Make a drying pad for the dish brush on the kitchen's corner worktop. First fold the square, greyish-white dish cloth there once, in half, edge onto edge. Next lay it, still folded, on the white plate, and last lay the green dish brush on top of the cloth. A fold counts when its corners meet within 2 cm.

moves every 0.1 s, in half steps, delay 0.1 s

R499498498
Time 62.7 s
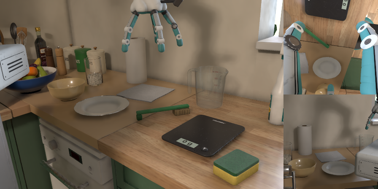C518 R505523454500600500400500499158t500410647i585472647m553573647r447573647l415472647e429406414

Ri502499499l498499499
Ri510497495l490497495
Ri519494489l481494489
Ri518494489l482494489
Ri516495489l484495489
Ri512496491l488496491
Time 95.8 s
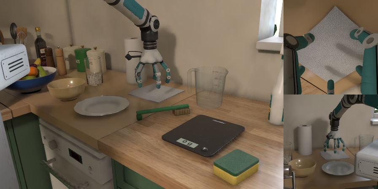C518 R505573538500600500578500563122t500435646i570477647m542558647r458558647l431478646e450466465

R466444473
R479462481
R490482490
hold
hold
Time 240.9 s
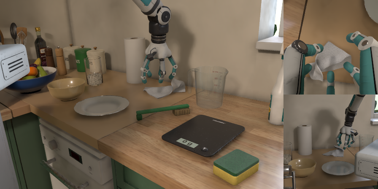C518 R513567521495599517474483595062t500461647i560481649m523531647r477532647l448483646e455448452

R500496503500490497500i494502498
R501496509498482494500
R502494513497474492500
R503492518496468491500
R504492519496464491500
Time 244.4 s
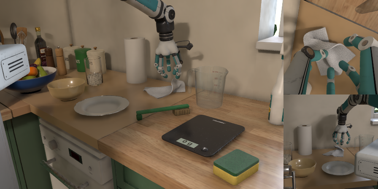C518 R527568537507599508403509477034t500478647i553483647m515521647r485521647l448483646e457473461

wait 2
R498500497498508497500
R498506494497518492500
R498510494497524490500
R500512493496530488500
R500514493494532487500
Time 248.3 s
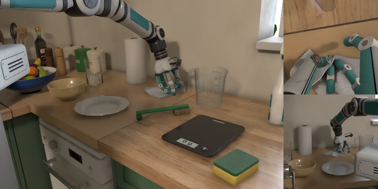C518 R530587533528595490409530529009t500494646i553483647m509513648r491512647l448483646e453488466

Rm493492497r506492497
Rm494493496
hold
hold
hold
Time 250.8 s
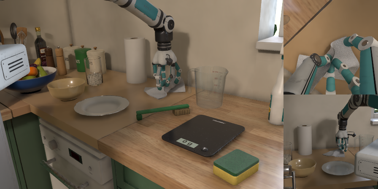C518 R521578531497600505435494576004t500491647i553483647m507508647r494508648l448483646e458475460

R489494491513524522500
R491494491513524522500
R491496491513522522500
R491496491511518519500
R492496496509512513500
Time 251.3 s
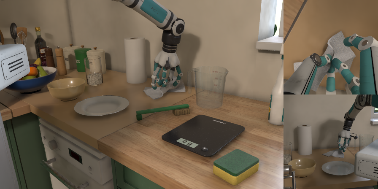C518 R519577530479596518455474585004t500491647i553483647m507507647r494508647l448483646e463475456

R495496496505506507500
hold
hold
hold
hold
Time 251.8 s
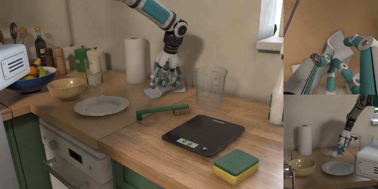C518 R518577530477595520458471586004t500491647i553483647m507507647r494508647l448483646e463475455

hold
R491492504493496497500
R481486511485492496500
R471478521478490496500
R468476528476494497500
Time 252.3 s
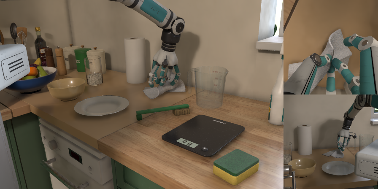C518 R515575532478597510453480586003t500491647i553483647m507507647r494508647l448483646e460478458

R473480531482508503500
R483488527493524507500
R491494521501532509500
R497496520507534510500
R497500517509532509500
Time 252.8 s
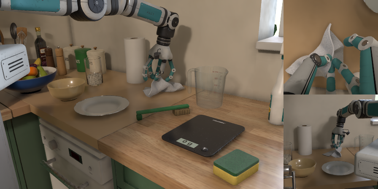C518 R511572540474596509472484595003t500491647i553483647m507507647r495508647l448483646e458494461

R497500510506520505500
hold
hold
hold
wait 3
R497496495
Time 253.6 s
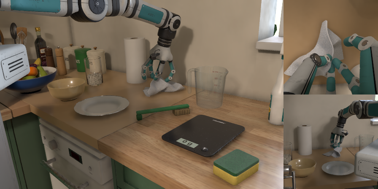C518 R511572541473595514481481596003t500491647i553483647m507507647r495509647l448483646e459492460

hold
hold
hold
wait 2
Rl488496500
Rl488496501
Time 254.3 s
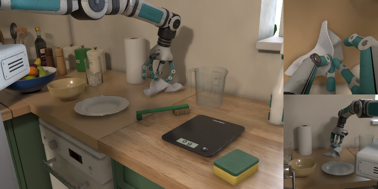C518 R511572541473595514481481596003t500491647i553483647m507507647r495509647l446483646e459491460

Rl485495500
Rl488496499
Rl489496499
Rl491497500
Rl493498500
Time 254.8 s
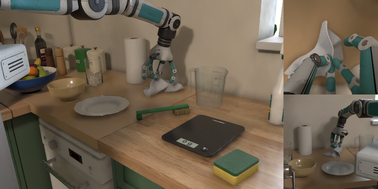C518 R511572541473595514481481596003t500491647i553483647m507507647r495509647l426476646e459491460

Rl494498500
Rl494498500
Rl494498499
Rl494498499
Rl493498499
R497498500500502500500l494498499
R498496501500512503500l494498498
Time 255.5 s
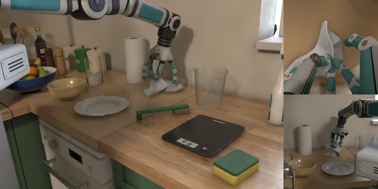C518 R511572541473595514481481596003t500491647i553483647m507507647r495509647l413472645e459492460

R501494504500522503500
R503492508501530504500
R503492510501536504500
R503492510499538506500
R501492512501538504500
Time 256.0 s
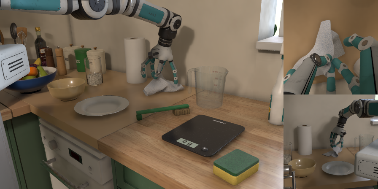C518 R512572544473594519503481598003t500491647i553483647m507507647r495509647l409471644e459490460

R503496510500536503500
R504498509500536500500
R506504508498536497500
R506504508495536493500
R505508507494536492500
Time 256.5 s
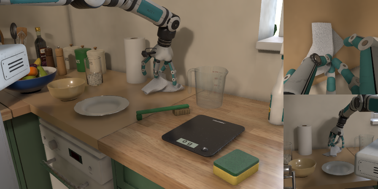C518 R514572547480594526536482592003t500491647i553483647m507506647r495509647l409471644e459482460

R507512507495536489500
R509514509494534487500
R509518513492534486500
R511526519493532480500
R511532526494526477500
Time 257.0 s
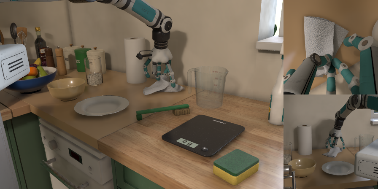C518 R518577551500597524564482574003t500491647i553483647m507506646r495509647l409471643e455480464

R510532532494520475500
R509530530495514476500
R506518518498506484500
hold
hold
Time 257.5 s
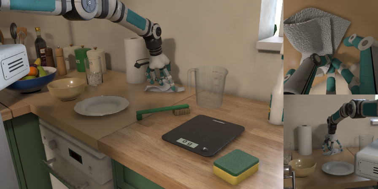C518 R521584557520596519570473566003t500491647i553483647m507506646r495509647l409471643e451491468

R498498497
hold
hold
hold
R504500499503506498500
R514502502508512494500
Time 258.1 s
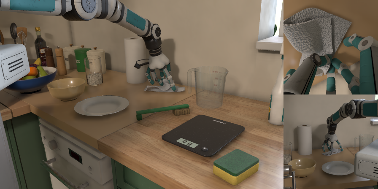C518 R521584557520596519570472566003t500491647i553483647m506506646r495509647l409471643e451491468

R517502503509512491500
R515502504507510493500
R507502503504506495500
R502500499
R499498498502500499500
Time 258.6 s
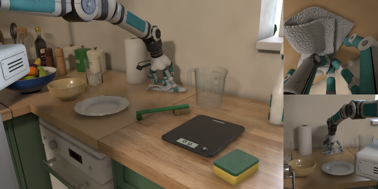C518 R525585559527594522574465558002t500491647i553483647m506506646r495509648l409471643e451492468

hold
hold
Rm504508501r494506501
R499498498
Rr494507501
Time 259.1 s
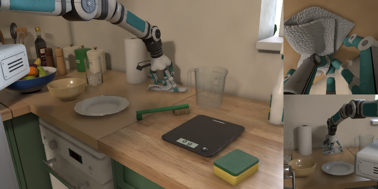C518 R525585559527594522574465558008t500493646i553483647m508510646r491512648l409471643e451492468

Rm505507500r495507500
Rm505507500r495507500
Rm505507500r495507500
R498496497m505507499r495507499
Rm505507499r495507499
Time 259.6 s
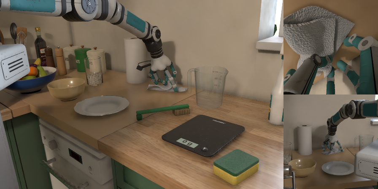C518 R525585559527594523574465558023t500494646i553483647m514520646r484522648l409471643e451492468

Rm506508500r495507499
Rm507510501r494508499
Rm506509501r495507500
hold
Rr498503500
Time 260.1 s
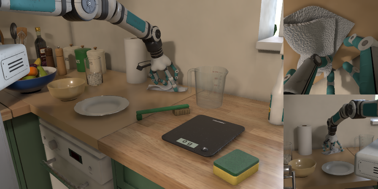C518 R525585559527594523574465558041t500494646i553483647m523532647r477532647l409471643e451492468

R496496498m501501500
R491490504
R485482510
R483466510500496500500
R481450501498492501500
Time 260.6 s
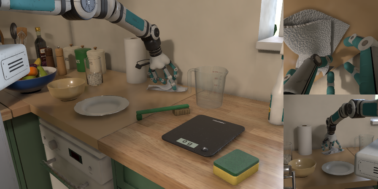C518 R523582561526594523573465559043t500494646i553483647m524533647r476533647l409471643e450489468

R480436490496488501500
R477436477494482502500
R471448466492476506500
R470464458490472507500
R471476452489468508500
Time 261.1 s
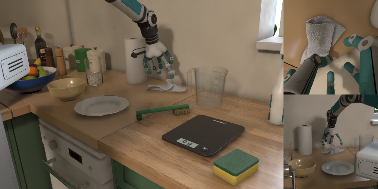C518 R517568555520596522562471573043t500494646i553483647m524533647r476533647l409471643e449467466

R472478451487468506500
R472480451486468508500
R471480452487468509500
R469480453489468508500
R470480455489470508500
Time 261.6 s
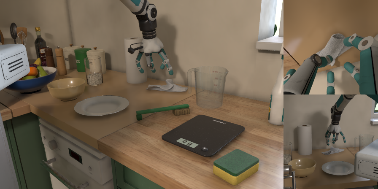C518 R509564542508599515538483591043t500494646i553483647m524533647r476533647l409471643e448454461

R478484462490476507500
R485488472492482506500
R490494485
R495496493
R498498497500500500500
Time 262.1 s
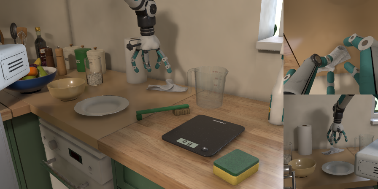C518 R505561536502599510526490596043t500494646i553483647m524533647r476533647l409471643e448450459

hold
Rt500496501i513496500m494491500r506492500l507502503
Ri514495500m495493502r505493502l513504505
Ri519494498m495493502r505493502l519506507
Rt500499500i519494496m495493501r505493501l520506506
Ri519494495m495493501r505493501l520506504
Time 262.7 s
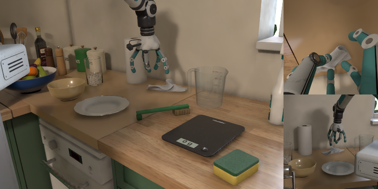C518 R505561536502599510525490596032t500490647i572477646m518525649r481525649l426476650e448450459

Ri519494494m495493501r505493501l520507503
Ri518494493m494492500r506493500l520507501
Ri515495494m493490498r507491498l520507500
Ri511496495m493491497r507490497l520506498
Ri508497496l517506498
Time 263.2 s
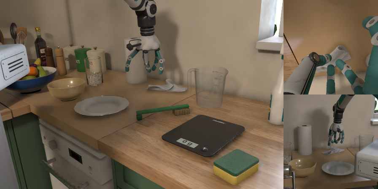C518 R505561536502599510525490596013t500490647i597469637m509513648r490514648l456486652e448450459

Ri507498497l516505498
Ri506498497l514504498
Ri506498497l513504498
Ri506498497l513504497
Ri505498497l511504497
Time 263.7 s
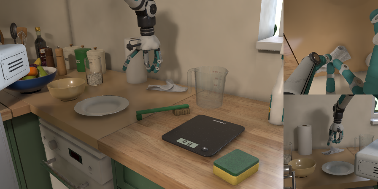C518 R505561536502599510525490596007t500490647i607465632m507510647r492510647l477492649e448450459

Ri505499497
R497498500i503499498
hold
hold
hold
R513504505503504498500
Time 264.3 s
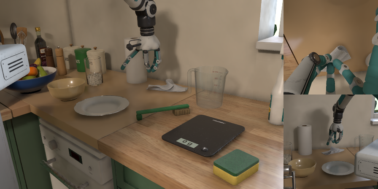C518 R505562536502599510525490596007t500490647i612464629m507510647r492510647l484495647e448450460

R529512514508512497500
R551524523515520497500
R566532531519526496500
R574536535521528492500
R576536537521530492500
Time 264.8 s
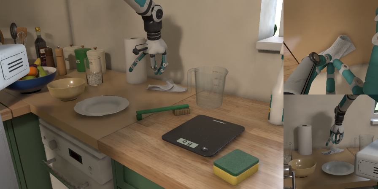C518 R518568543507598520540479589007t500490647i612464629m507510647r492510647l484495647e454463461

R574536538523530494500
R569538535523528494500
R549540524517518493500
R528538515510510493500
R511534509
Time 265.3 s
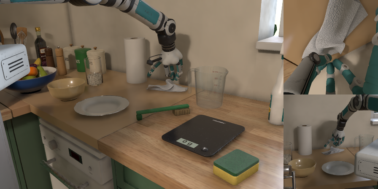C518 R535578552518593533557463574007t500490647i612464629m507510647r492510647l484495647e458486461

R503530505503502498500
R502526503503500498500
R501522502
R499512498
R499502498502500499500
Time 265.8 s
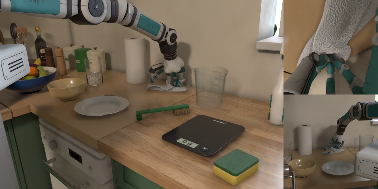C518 R537586553520592534557461572007t500490646i612464629m507510647r492510647l484495647e458496461

hold
hold
hold
hold
R503498490500504500500
R507500483500508503500
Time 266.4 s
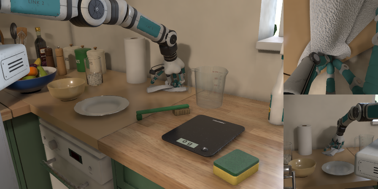C518 R537586553520592535557460572007t500490646i612464629m507510647r492510647l484495647e458495461

R509500479499510506500
R509498479499512506500
R510498476499512506500
R507498475497510507500
R504500475496510508500
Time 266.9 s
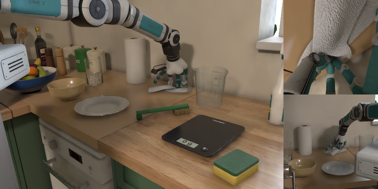C518 R540586548519593532566464566007t500491646i612464629m507510647r492510647l485496646e460496459

R503500476496512508500
R503498476497510507500
R502498479497508507500
R500498486498506504500
hold
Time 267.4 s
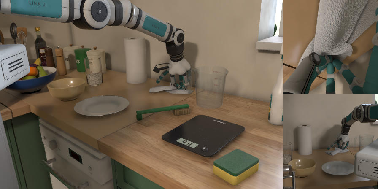C518 R541587543515595528574470561007t500491646i612464629m507510647r492510647l485496646e461499458

hold
hold
hold
hold
R489498498
R478498496
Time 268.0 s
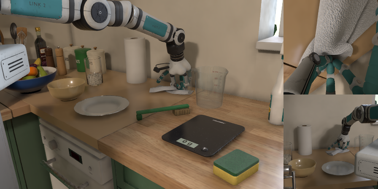C518 R541587543515595527574471560006t500492646i612464629m507510647r492510647l485497646e461496458

R467498494
R461498493
R458498493
R458498493
R459498490
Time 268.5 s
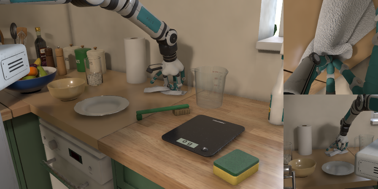C518 R532587542516595527574470561006t500491646i612464629m507510647r492510647l485497646e459478460

R459498490
R459498490
R456498490
R455498488
R455498485
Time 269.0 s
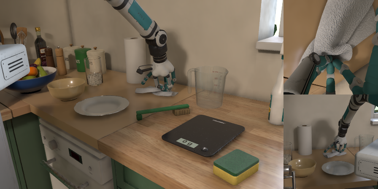C518 R520587539516595527574470560006t500491646i612464629m507510647r492510647l485497646e455467461

R455498485
R455498485
R455498485
R456498487
R466498490
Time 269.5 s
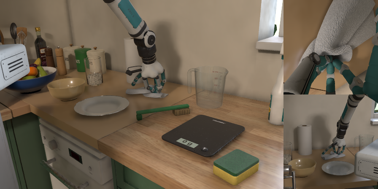C518 R509587536516595527574470560006t500491646i612464629m507510647r492510647l485496646e451458461

R477498492
hold
R495498496
hold
hold
R508498497
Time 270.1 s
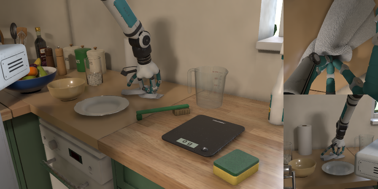C518 R506586535515595527574471561007t500491646i612464629m507510647r492510647l485496646e450456461

R517498496
R518490494
R515478494
R513458494
R503440490498498501500
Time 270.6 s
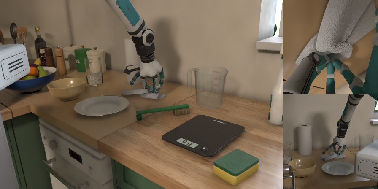C518 R510582534515595527574471561007t500490646i612464629m507510647r492510647l485495646e451454459

R480436482491494504500
R461440476485492506500
R444450469480488510500
R434458463475486513500
R432462463474484511500
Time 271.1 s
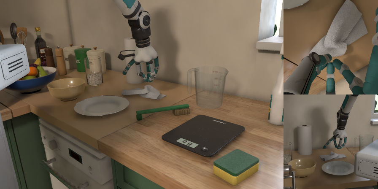C518 R500568527507599514570485570007t500490646i612464629m507510647r492510647l485495646e445442456

R437466466475486510500
R451474473481490508500
R468484483487494506500
R484492492493496505500
R495496496
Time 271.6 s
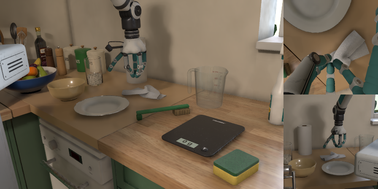C518 R489563521500600500564500577007t500490646i612464629m507510647r492510647l485495646e441437455

hold
hold
Rt500489498m505507500r495507500l492497500
hold
Rt500485501m505507500r495507500l481494506
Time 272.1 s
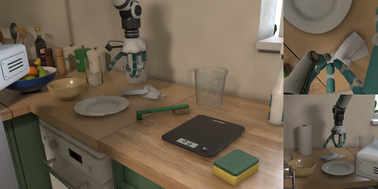C518 R489563521500600500564500577019t500483645i612464629m510514647r490514647l480494646e441437455

Rt500477504m505507500r495508500l481494506
Rt500476504l481494505
Rt500476502m503504500l480493503
Rt500477499l480493501
Rt500477498l480493500
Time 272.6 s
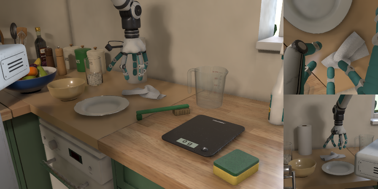C518 R489563521500600500564500577053t500449649i612464629m515521647r485521647l451484654e441437456

Rt500483498l480493498
Rl480494497
Rl480494496
Rl480494494
R498500501l481494493
